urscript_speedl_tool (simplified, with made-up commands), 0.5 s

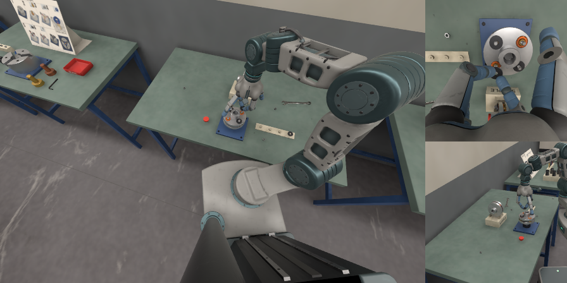R 144 528 427, 0 100 0, -46 0 89, 9, tips 0 -15 157, 103 0 154, 0 13 157, -103 0 154. Base. Camera 683, 0 91 42, 100 0 0

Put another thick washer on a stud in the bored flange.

speedl(in_tool([0.000, 0.002, 0.015, 0.00, 0.00, 0.00]), a=5)
rq_move(255)
set_thumb([0.000, 0.000, 0.000])
set_index([0.000, 0.000, 0.000])
set_middle([0.000, 0.000, 0.000])
set_ring([0.000, 0.000, 0.000])
set_base([0.000, 0.000, 0.000])
